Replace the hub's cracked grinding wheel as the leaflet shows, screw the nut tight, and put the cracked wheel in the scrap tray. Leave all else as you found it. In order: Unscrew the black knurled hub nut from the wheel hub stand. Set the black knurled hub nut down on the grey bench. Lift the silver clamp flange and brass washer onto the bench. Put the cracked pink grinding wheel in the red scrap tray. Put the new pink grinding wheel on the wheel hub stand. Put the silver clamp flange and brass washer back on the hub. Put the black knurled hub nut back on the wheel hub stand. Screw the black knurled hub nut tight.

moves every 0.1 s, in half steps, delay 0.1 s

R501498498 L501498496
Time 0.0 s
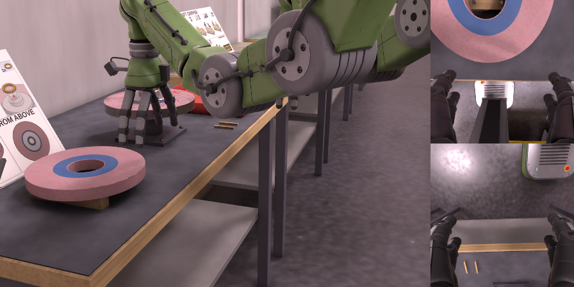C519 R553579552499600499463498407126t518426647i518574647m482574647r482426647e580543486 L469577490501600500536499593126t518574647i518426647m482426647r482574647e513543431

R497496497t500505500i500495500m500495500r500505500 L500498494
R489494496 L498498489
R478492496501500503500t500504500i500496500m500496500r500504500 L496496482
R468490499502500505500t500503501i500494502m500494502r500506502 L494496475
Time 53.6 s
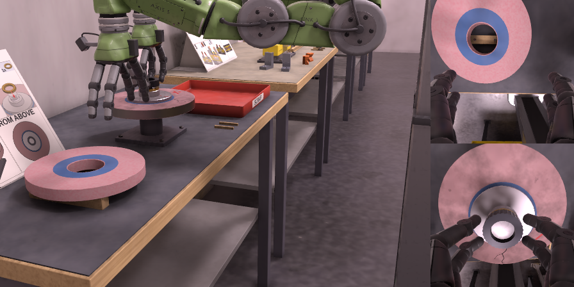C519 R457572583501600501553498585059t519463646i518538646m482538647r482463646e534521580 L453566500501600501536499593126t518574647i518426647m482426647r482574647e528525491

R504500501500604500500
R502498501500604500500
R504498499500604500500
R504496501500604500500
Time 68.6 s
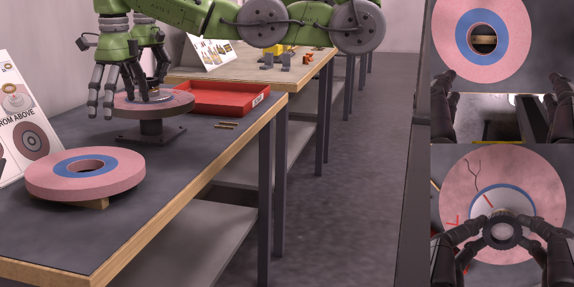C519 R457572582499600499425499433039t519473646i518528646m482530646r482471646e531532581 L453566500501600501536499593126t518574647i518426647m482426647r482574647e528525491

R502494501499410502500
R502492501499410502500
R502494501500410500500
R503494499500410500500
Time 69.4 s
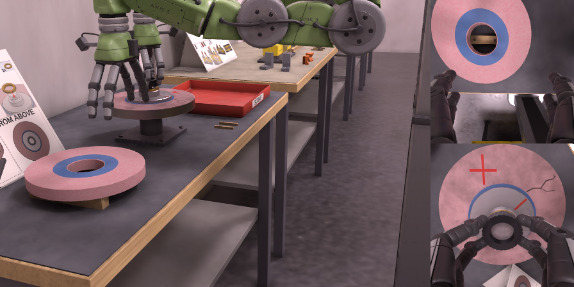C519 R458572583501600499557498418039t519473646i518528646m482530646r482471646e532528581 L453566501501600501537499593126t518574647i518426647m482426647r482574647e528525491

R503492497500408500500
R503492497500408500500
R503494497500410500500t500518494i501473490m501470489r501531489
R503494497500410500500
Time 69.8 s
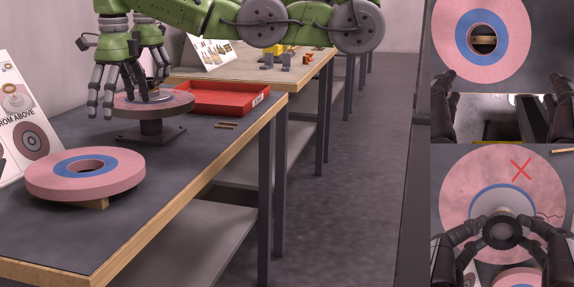C519 R458572583502600500596498472039t519473646i518528646m482530646r482471646e533526580 L453566501501600501536499593126t518574647i518426647m482426647r482574647e528525491

R503494497500410500500
R503494497498410499500
R505494498498410499500
R505494498500410500500
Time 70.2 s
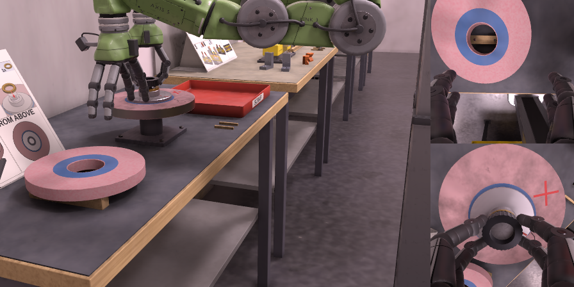C519 R458572584502600500592498538039t519473646i518528646m482530646r482471646e533523581 L453566501501600501536499593126t518574647i518426647m482426647r482574647e528525491

R505494498500410500500
R505494498500408500500
R505492498500412500500
R505494498500422500500
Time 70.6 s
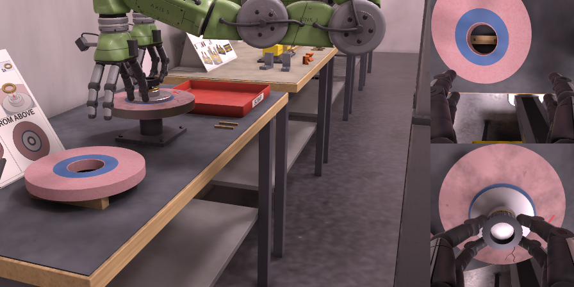C519 R457572584501600502548498587039t519473646i518528646m482530646r482471646e534520580 L453566501501600501536499593126t518574647i518426647m482426647r482574647e528525491

R505494498500432500500t499517494i501473490m501471489r501530488
R507494498500444500500i501473490m501470489r501530488
R507494498500456500500i501473490m501470489r501531488
R507494498500468500500t499518494i501472490m501470489r501531488
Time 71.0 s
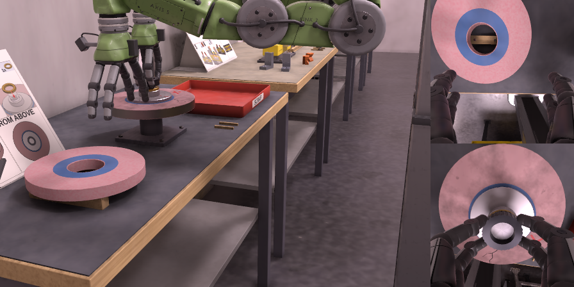C519 R457572583500600502507498600039t519473646i518528646m482530646r482471646e535518580 L453566501501600501536499593126t518574647i518426647m482426647r482574647e528525491

R507494498500480500500i501472490m501470489r501531488
R506494500500490500500i501472490m501469489r501531488
Ri501472490m501470489r501531488
Ri501472490m501470489r501531488
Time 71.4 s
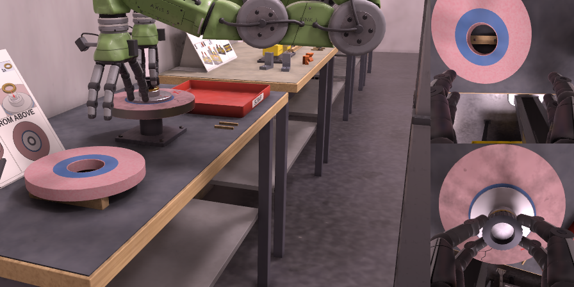C519 R456572583500600502497498600039t519473646i518528646m482530646r482471646e535517580 L453566500501600501536499593126t518574647i518426647m482426647r482574647e528525491

Ri501472490m501470489r501531488
R504498499500500500500t500511497i501483495m501481495r501519495
Rt500502500i500497500m500497500r500504500
Rt500499500i500501500m500501500r500499500
Rt500499500i500501500m500501500r500499500
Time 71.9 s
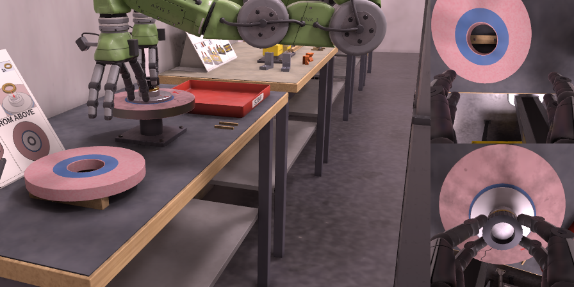C519 R456572583500600502496498600043t519471646i518530646m482532647r482469647e534517580 L453566500500600501536499593126t518574647i518426647m482426647r482574647e528525491

Rt500498500i500501500m500501500r500498500
R506498502t500498500i500501500m500501500r500498500
Rt500493500i500506500m500505500r500494500
Ri500507500m500506499
Rm500503500
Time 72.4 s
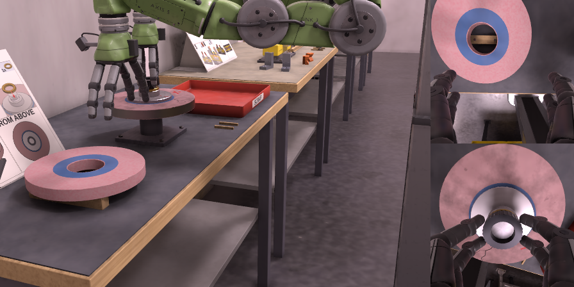C519 R457572583500600502496498600054t519465646i518535646m482537647r482464647e535517580 L453566500501600501536499593126t518574647i518426647m482426647r482574647e528525491

Rt500498501i500502500m500501500
R502500501500504500500
R504498501500516500500
R504496499500528500500
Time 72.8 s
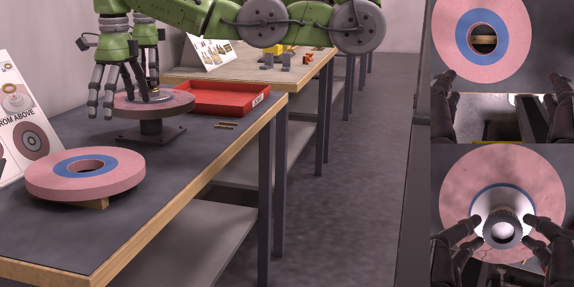C519 R457572583500600502502498600058t519463647i518538646m482538647r482463646e534517580 L453566500501600501536499593126t518574647i518426647m482426647r482574647e528525491

R504498499500540500500
R504498499500552500500
R504498501500566500500
R504498501500578500500
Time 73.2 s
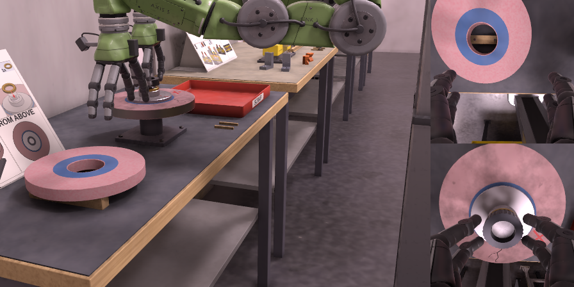C519 R457572583501600502540498592058t519463647i518538646m482538647r482463646e534519580 L453566500500600501536499593126t518574647i518426647m482426647r482574647e528525491

R504498501500590500500
R504498501499600502500
R504498501499604502500
R504500501500606500500
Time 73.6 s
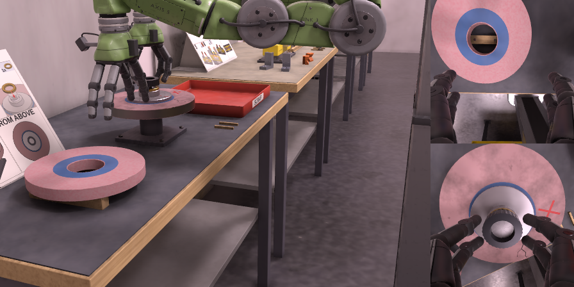C519 R458572583501600500590499543058t519463647i518538646m482538647r482463646e534523580 L453566500501600501536499593126t518574647i518426647m482426647r482574647e528525491

R504498501500604500500
R502498501500604500500
R502498501500604500500
R504498499500604500500
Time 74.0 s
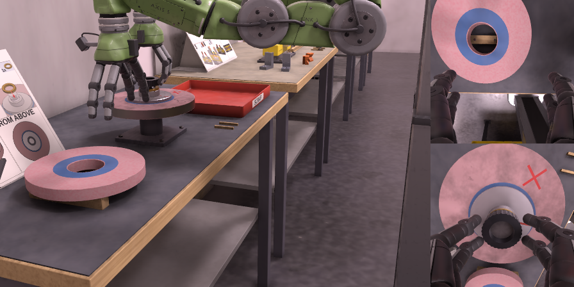C519 R458572583501600499594499466058t519463647i518538646m482538647r482463646e533526580 L453566500501600501536499593126t518574647i518426647m482426647r482574647e528525491

R504498499500604500500
R502498501500604500500
R504498501500604500500
R504498501500604500500
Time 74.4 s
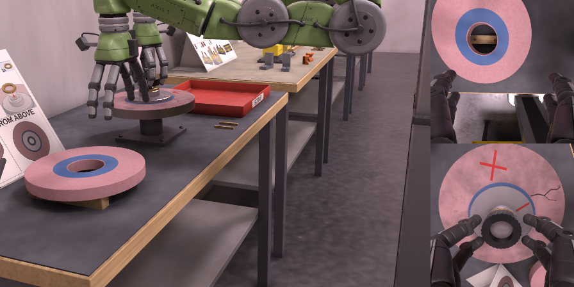C519 R458572582501600499551499414058t519463647i518538646m482538647r482463646e532528580 L453566500500600501536499593126t518574647i518426647m482426647r482574647e528525491

R504498501500604500500
R504500501500604500500
R502498501500604500500
R502498501499604502500
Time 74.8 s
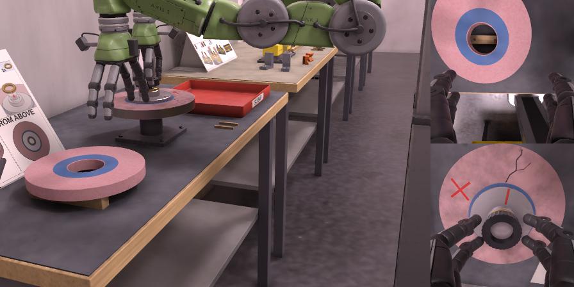C519 R458572582500600499466499406058t519463647i518538646m482538647r482463646e531531580 L453566500501600501536499593126t518574647i518426647m482426647r482574647e528525491

R504498501499604502500
R506498502500604500500
R504498501500604500500
R504498499500600500500
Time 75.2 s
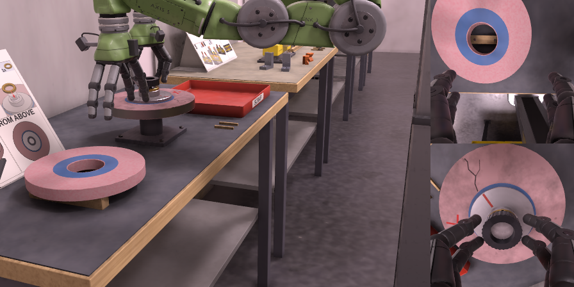C519 R457572582499600500414499449058t519463647i518538646m482538647r482463646e531532580 L453566500501600501536499593126t518574647i518426647m482426647r482574647e528525491

R504498499500590500500
R504496501499578502500
R504498501499564502500
R504498501500552500500
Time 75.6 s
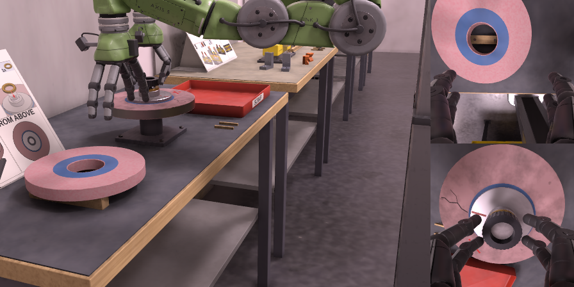C519 R457572582498600501401498516058t519463647i518538646m482538647r482463646e531533580 L453566500501600501536499593126t518574647i518426647m482426647r482574647e528525491

R504498501500538500500
R504498501500524500500
hold
R504496499500502500500
